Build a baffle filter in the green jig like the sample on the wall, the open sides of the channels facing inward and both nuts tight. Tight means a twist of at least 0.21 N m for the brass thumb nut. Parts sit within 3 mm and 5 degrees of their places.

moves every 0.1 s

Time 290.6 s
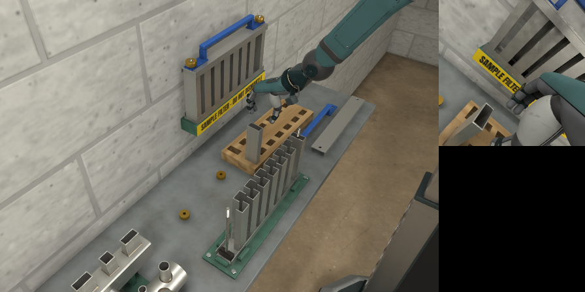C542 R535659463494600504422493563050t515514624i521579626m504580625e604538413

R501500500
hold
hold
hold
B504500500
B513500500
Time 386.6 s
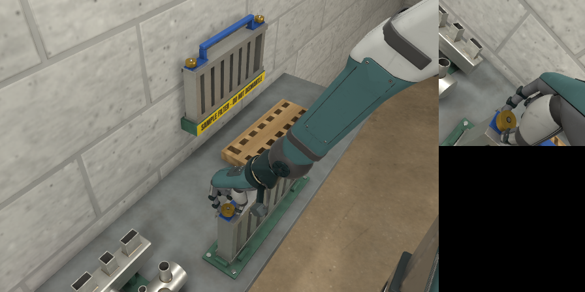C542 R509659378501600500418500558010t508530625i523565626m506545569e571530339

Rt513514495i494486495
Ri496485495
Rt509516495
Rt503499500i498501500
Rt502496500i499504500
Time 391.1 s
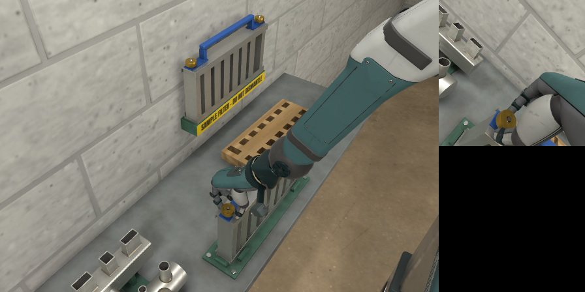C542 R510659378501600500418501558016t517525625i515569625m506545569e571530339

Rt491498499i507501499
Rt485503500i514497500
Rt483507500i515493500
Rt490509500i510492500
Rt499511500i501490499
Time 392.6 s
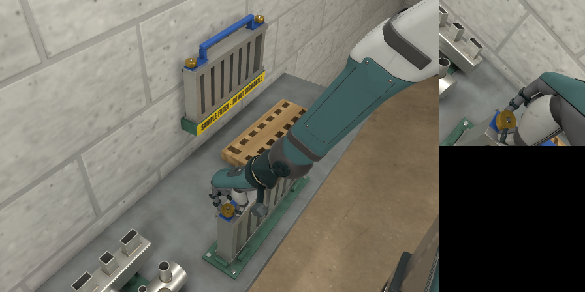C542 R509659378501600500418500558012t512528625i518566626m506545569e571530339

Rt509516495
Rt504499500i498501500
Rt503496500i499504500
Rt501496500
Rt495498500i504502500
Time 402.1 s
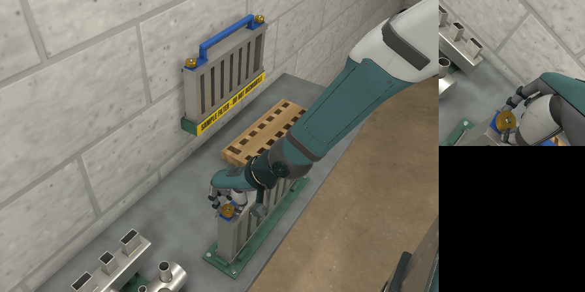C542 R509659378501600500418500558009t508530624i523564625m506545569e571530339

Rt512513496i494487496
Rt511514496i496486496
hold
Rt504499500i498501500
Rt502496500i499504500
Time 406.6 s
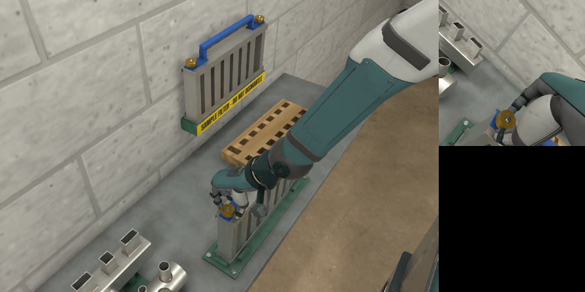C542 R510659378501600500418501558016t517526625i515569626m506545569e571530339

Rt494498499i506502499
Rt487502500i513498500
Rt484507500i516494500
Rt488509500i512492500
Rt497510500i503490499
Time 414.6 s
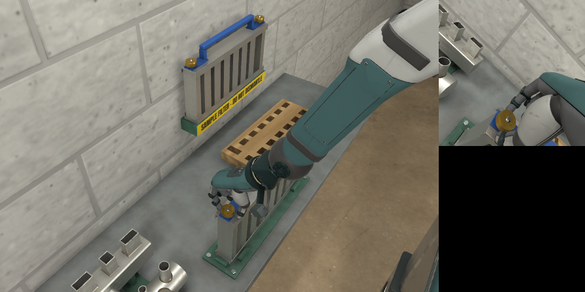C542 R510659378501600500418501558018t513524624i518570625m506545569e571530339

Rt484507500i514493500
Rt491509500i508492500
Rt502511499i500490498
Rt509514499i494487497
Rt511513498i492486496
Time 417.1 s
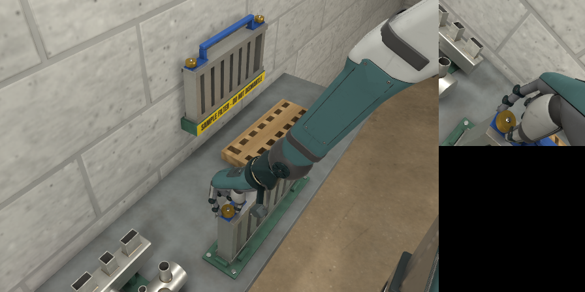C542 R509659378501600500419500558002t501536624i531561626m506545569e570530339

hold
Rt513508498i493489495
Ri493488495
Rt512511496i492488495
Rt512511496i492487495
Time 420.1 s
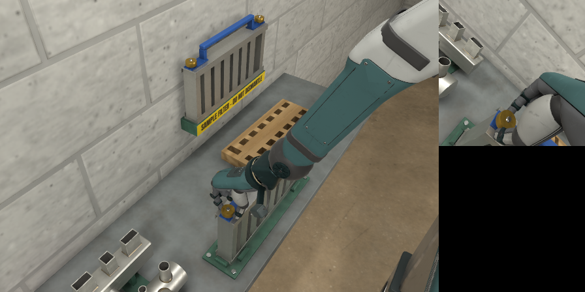C542 R510659378501600500418501558015t517527625i515568626m506545569e570530339

Rt499496499i501503499
Rt492498500i507501500
Rt485503500i513497500
Rt483508500i515493500
Rt489509500i510492500
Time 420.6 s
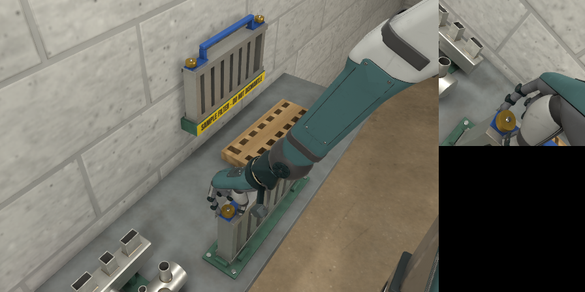C542 R510659378501600500418501558012t500528625i530565625m506545569e571530339

Rt499511500i501490499
Rt508513499i494487497
Rt511514498i492486496
Rt512508499i493489496
hold
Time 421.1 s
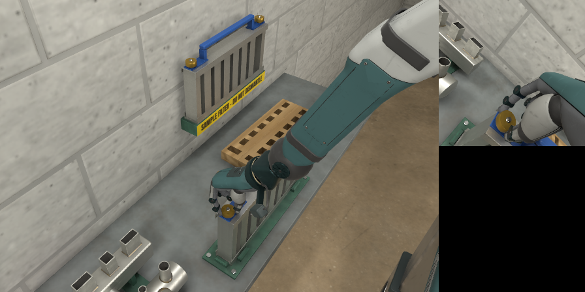C542 R509659378501600500419500558003t502535625i529561626m506545569e570530339

Rt512508498i493489495
Rt513509497i493489495
Rt514510496i493488495
Rt513511496i493488495
Rt513513496i494487496
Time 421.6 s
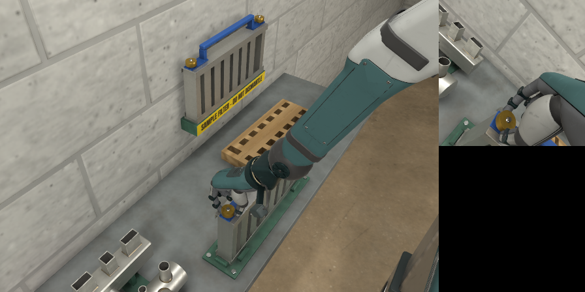C542 R509659378501600500418501558011t510529625i520565625m506545569e570530339

Rt511515496i495486496
hold
R500500500t504499499i498500499
Rt503496499i500503499
Rt501496499i500504499
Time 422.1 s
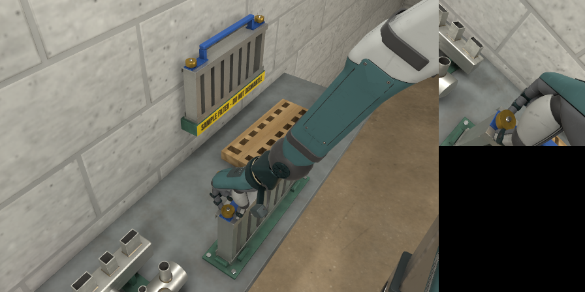C542 R510659378501600500418501558015t516526624i515568625m506545569e570530339

Rt496498500i505502500
Rt487501500i511499500
Rt483506500i515494500
Rt486508500i513492500
Rt495510500i505491500
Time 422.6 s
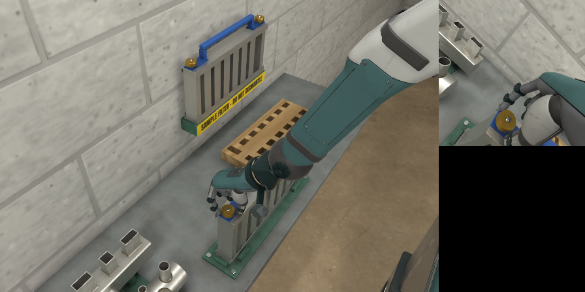C542 R510659378501600500418501558009t499530624i532564625m506545569e570530339

Rt505512499i497489498
Rt511514498i492486496
Rt512509499
Rt512507499i493488496
Rt513508499i493489496
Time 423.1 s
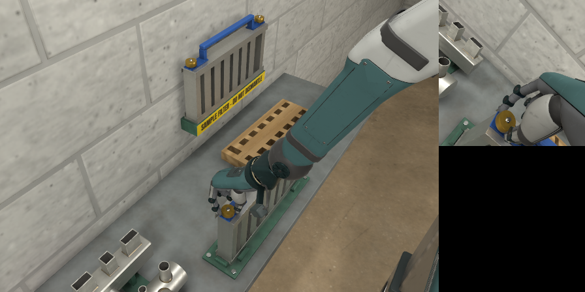C542 R509659378501600500419500558004t502534624i529562626m506545569e570530339

Rt513509498i492488495
Rt513510497i492488495
Rt513511496i492487495
Rt513513496i494486495
Ri495486495
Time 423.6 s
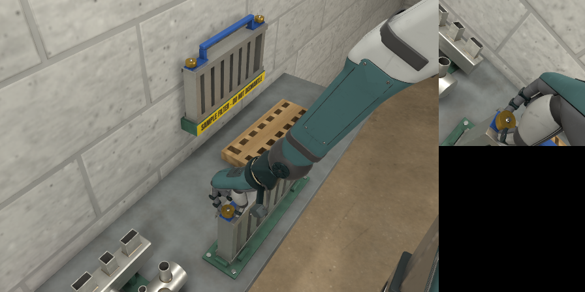C542 R509659378501600500418500558012t513529625i518566626m506545569e570530339

Rt509515495
Rt503500499i497500500
Rt502497499i499502500
Rt501495500i499504500
Rt498497500i503503500
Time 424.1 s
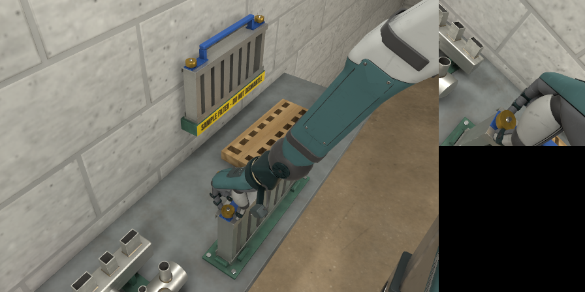C542 R510659378501600500418501558017t517525624i514569625m506545569e570530339

Rt490499500i509500500
Rt484504500i514496500
Rt484508500i514492500
Rt491509500i508492499
Rt502511499i500490498
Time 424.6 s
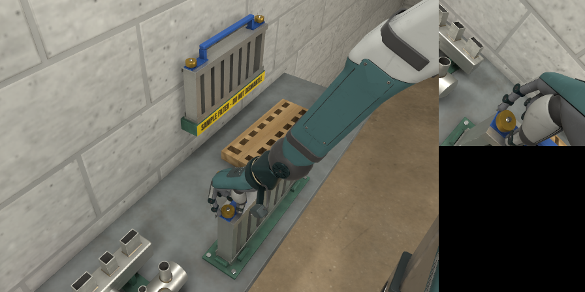C542 R510659378501600500418501558007t498532625i532562625m506545569e570530339

Rt510514499i494487497
Rt511513498i492486496
Rt511507500i493489497
Rt512507499
Rt512508498i493489496
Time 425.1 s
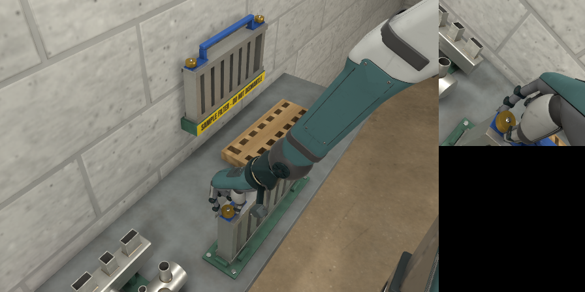C542 R509659378501600500418500558004t503534625i528562626m506545569e570530339

Rt513509497i493489495
Rt513510496i493489495
Rt513512496i493488495
Rt513513495i494487495
hold
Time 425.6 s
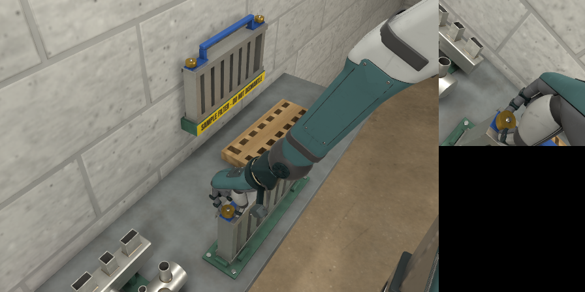C542 R509659378501600500418500558011t512529624i517566625m506545569e570530339

Rt509515496
Rt504498500i498502500
Rt503495500i498505500
Rt501496500i499504500
Rt494498500i506502500
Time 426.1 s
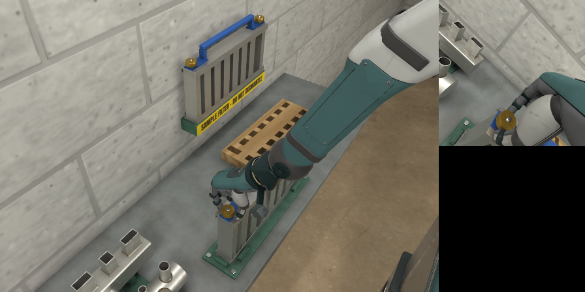C542 R510659378501600500418501558017t517525624i515570625m506545569e570530339

Rt486502500i512498500
Rt483507500i515493500
Rt488508500i511492500
Rt497510500i503491499
Rt507513499i496488497
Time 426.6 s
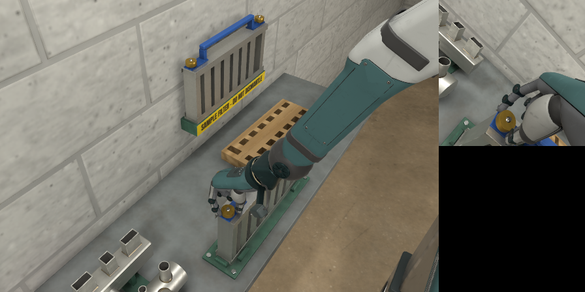C542 R509659378501600500418501558004t500534625i531561625m506545569e570530339

Rt511514498i492486496
Rt512508499i493489497
hold
Rt512508499i494489496
Rt513509497i493489495
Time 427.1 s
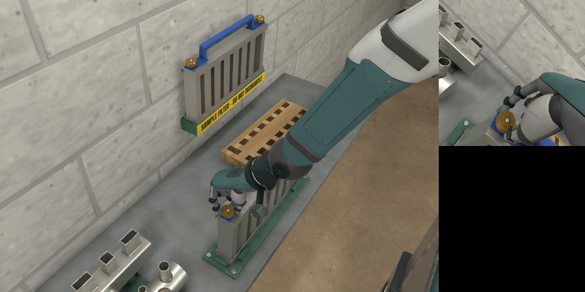C542 R509659378501600500418500558004t503534625i528561626m506545569e570530339

Rt514509497i493489495
Rt514510496i492489495
Rt514512496i493488495
Rt514513496
Rt512515496i497486496
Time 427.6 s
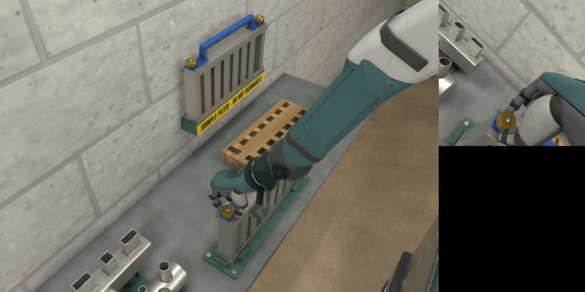C542 R509660378501600500418501558011t511529624i517565625m506545569e570530339

Rt507499500i497501500
Rt506496500i498504500
R501500501t504495500i499504500
Rt497497500i503502500
Rt489500500i510499500
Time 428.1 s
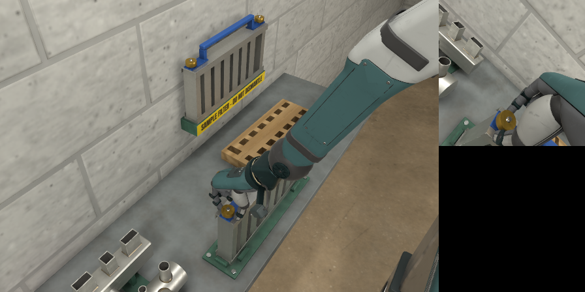C542 R510660378501600500418501558018t515524625i517570626m506545569e570530339

Rt484505500i515495500
Rt485508500i514493500
Rt493509499i506492499
Rt503512499i498489498
Rt510514498i493486496
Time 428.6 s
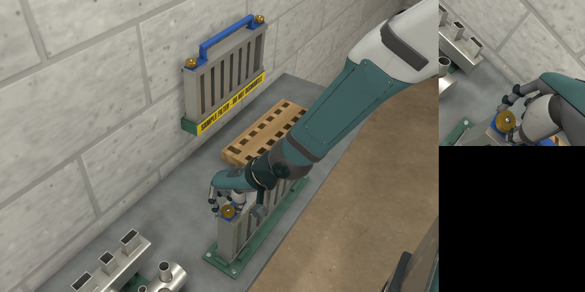C542 R509660378501600500419501558002t501535624i531560625m506545569e570530339

Rt512509500i493488497
Rt511507499
Rt512507499i493489496
Rt512508498i492489495
Rt514508497i492489495
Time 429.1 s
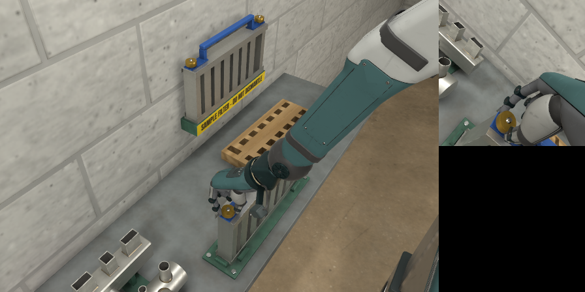C542 R509660378501600500418500558004t502534624i526562625m506545569e570530339

Rt515509497i492489495
Rt516510497i493489496
Rt516512497i494488496
hold
Rt512498501i496501500
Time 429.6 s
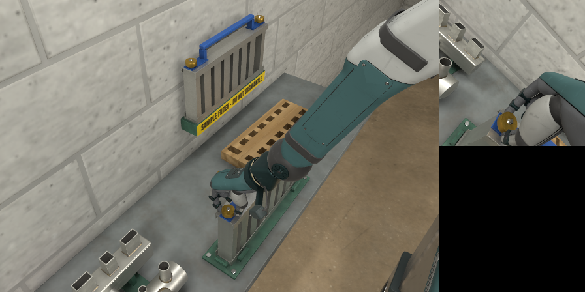C542 R509660378501600500418500557010t506529624i517565626m506545569e570530339

Rt512496501i497503500
Rt510495500i497505499
Rt502498499i500503499
Rt492499500i507501500
Rt485503500i513497500
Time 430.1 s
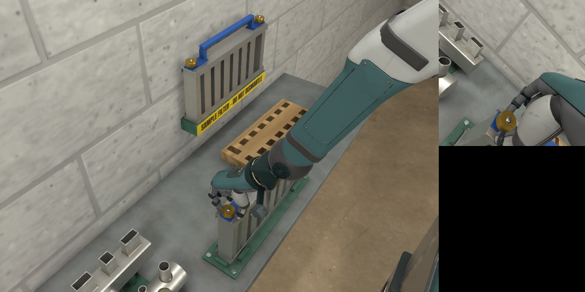C542 R510660378501600500418501558019t511524625i519570625m506545569e570530339

Rt484507500i516493500
Rt490509500i510492500
Rt499511500i501490499
Rt508513499i494487497
Rt511514498i492485496
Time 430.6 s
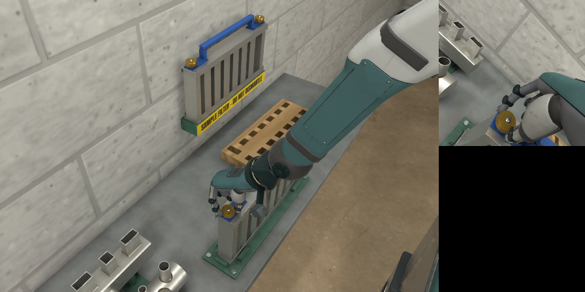C542 R509660378501600500419501558003t500534625i531561625m506545569e570530339

Rt512509499i493489496
Rt512508499
Rt513508498i493489495
Rt514509497i493489495
Rt515510497i493489496
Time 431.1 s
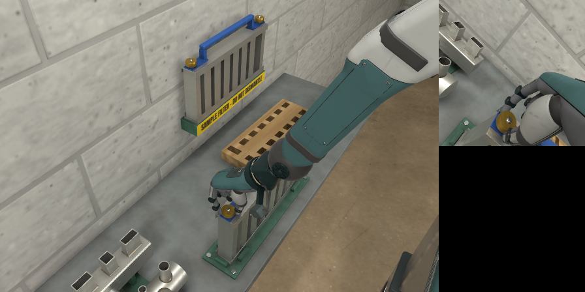C542 R509660378501600500418501558007t504532624i525563625m506545569e570530339

Rt514512496i493489495
Rt514512496i493488495
Rt515513496i495487496
hold
Rt510511497i499489497
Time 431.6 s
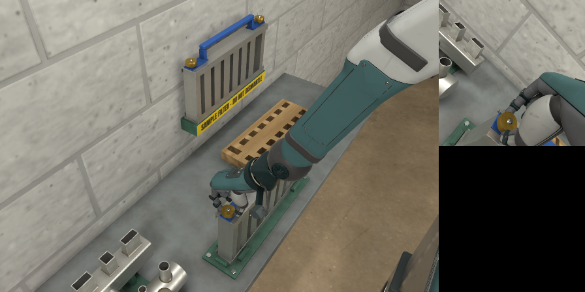C542 R509660378501600500418500557011t508529624i517565625m506545569e570530339

Rt509503500i498497499
Rt510496501i498504500
Rt509495501i498505500
Rt505497500
hold
Rt499500500i501500500
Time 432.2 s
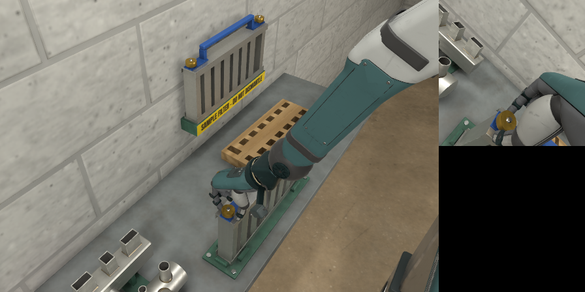C542 R509660378501600500418501558019t516524625i515570626m506545569e570530339

Rt500501500i500499500
Rt499500500i500499500m500500502
Ri499500500m500499504
Ri500501500m500499504
Rt499497500i500502500m500500503
R500501500m500500502
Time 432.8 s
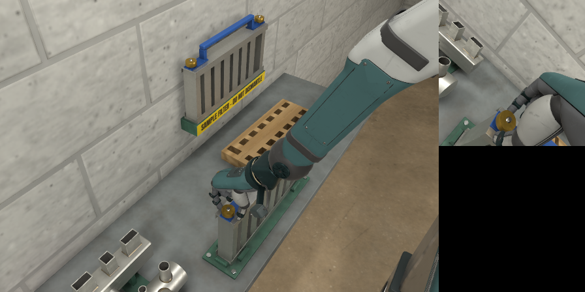C542 R510660378501600500419501558020t515523625i515572626m506544573e570530339

hold
hold
hold
R500501500
hold
R500501500
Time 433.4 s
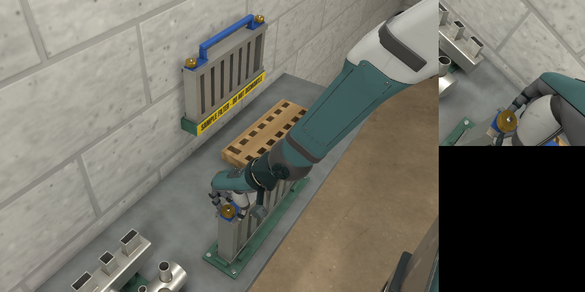C542 R509660378501600500419501558022t515521625i515572626m506543574e570531339

hold
hold
R500501500
hold
R500501500
hold
hold
R500501500
hold
hold
R500500500
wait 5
Rt500506500i500494500
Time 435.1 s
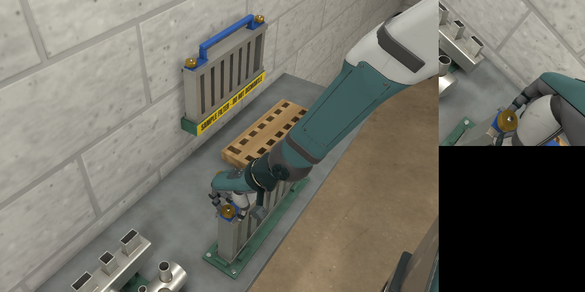C542 R509661378501600500419500558022t515521625i515572626m506543574e570531340

R500501499
Rt500506500i500499500
Rt501504499i501495499
R500502500500500500500t501509498i502490498m500500498
Rt501513496i502484496m500500497
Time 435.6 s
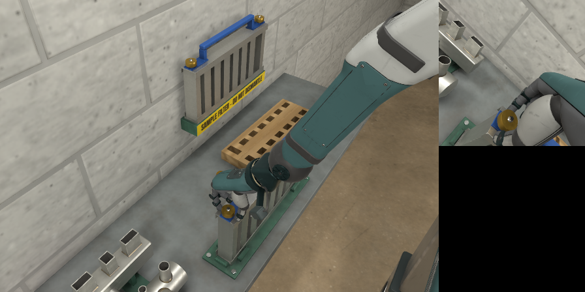C542 R509661378500600500419500558019t515523625i515571626m506543573e570531340

Rt501515496i502484496m500500497
R500501499m500500497
Rm500500497
Rm500500497
R501502499
Rm500500497
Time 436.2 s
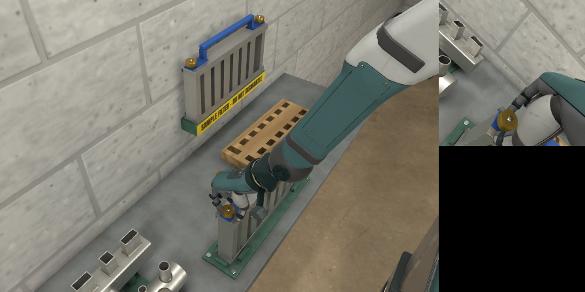C542 R509661378500600500419500558019t515523625i515571626m506543568e570531340

hold
R500501500m500500497
hold
R500502500500500500500m500501498
hold
hold
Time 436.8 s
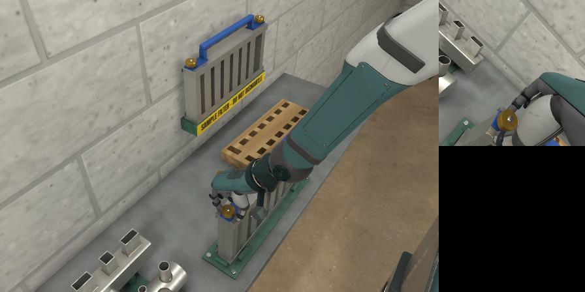C542 R509661378500600501419500558020t515523625i515571626m506544564e569531340

R500500500
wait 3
Rm500501499
Rt500512497i501487497m500500501
Rt500506499i500493499m500499505
Rt500500499i500499500m500501507
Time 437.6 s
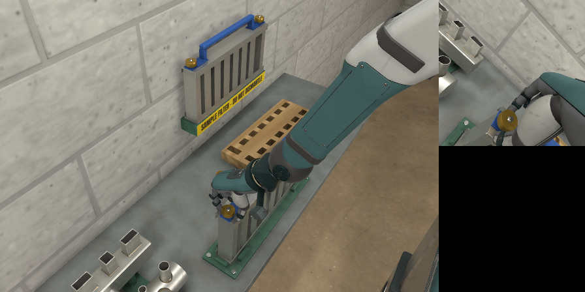C542 R509661378500600500419500558020t515523624i515571626m506545564e570531340

Rt500498500i500501500m500499509
Rm500498505
Ri500501499m500499504
hold
hold
hold
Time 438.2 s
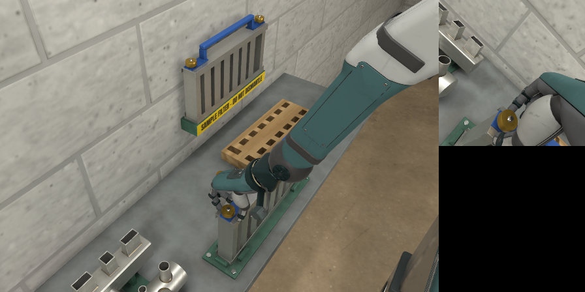C542 R510661378500600500419500558021t515522624i515572625m506543574e570531340

R500497500
R500494499
R500495499
hold
hold
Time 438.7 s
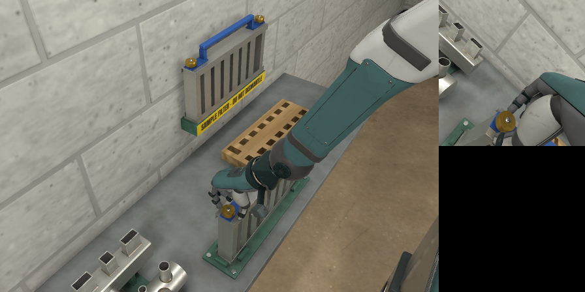C542 R510659378500600500419500558022t515521624i515572625m506543574e571530339

hold
hold
Rt500505500i500497501
hold
Rt500505500i500496500
Rt500505500i500494500
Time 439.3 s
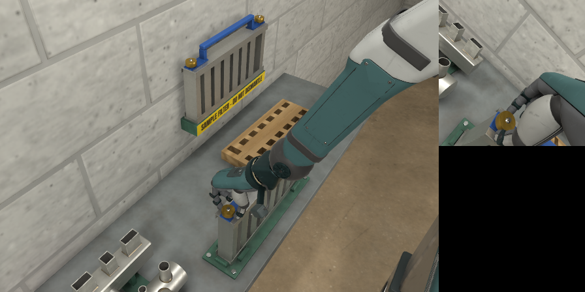C542 R510659378500600500418500558016t515526625i515569626m506543574e571530339

Rt500499500i500494500
Rt500501499i500498499
Rt501507498i501494498m500500499
R500500500t501513497i501490497m500500497
Rt501515497i502488497
Rt501513497m500500497
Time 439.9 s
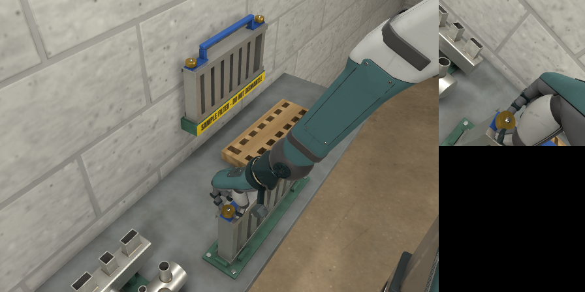C542 R510659378500600500419500558013t515527624i515567625m507544572e571530339

Rt501513497i502488497m500500497
Rm500500497
Rm500500497
hold
Rm500500497
hold
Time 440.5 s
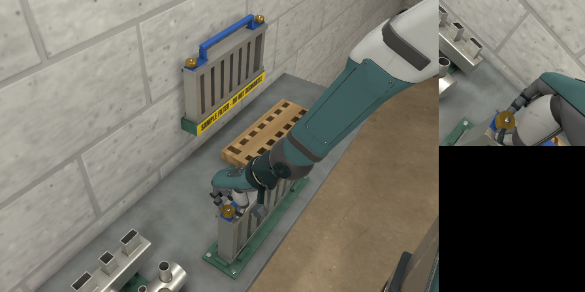C542 R510659378500600500419500558013t515527624i516566625m507544566e571530339

Rm500500497
hold
hold
Rm500501498
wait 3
Rt501507498i501493498m500500501
Rt500496500i500504500m500500502
Rt498495500i502505500m500499503
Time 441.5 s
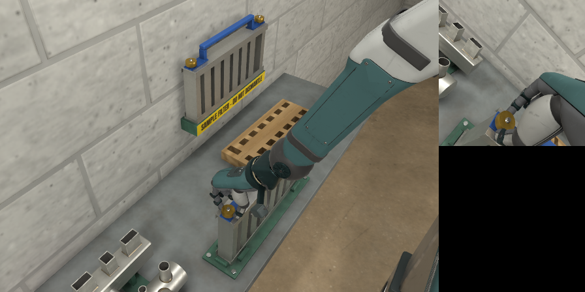C542 R509659378500600500419500558015t516526624i516567625m507545564e571530339

Rt492498500i507503500m500499503
Rt486503500i513498500m500500503
Rt485507500i515493500
Rt490509500i510492500m500500502
Rt499510500i502490499
